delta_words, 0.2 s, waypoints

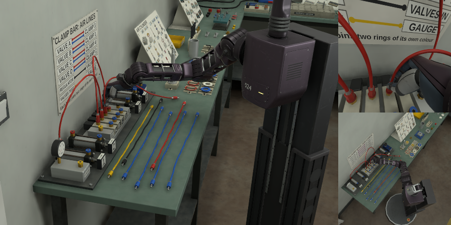R -236 816 1704, -37 87 -33, -68 0 74, 0, tips 13 31 104, 14 46 105, 6 38 53, -8 36 47, -18 35 42. Base. Camera 924, 1 45 89, 100 -3 0

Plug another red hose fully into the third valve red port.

R right 1 up 3 away 1 tipaway 0 open 1t500513495i502487494m500500501r500500501l501500502 B500500500
